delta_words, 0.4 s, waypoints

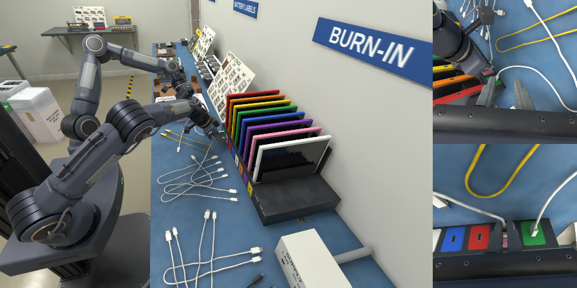R 28 573 729, 56 82 14, -24 0 97, 7. L -98 488 829, 49 71 -51, -49 71 51, 30. Base. Camera 607, 1 64 77, 100 -1 0

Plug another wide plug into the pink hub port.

R right 5 away 1 close 2 L right 0 close 3
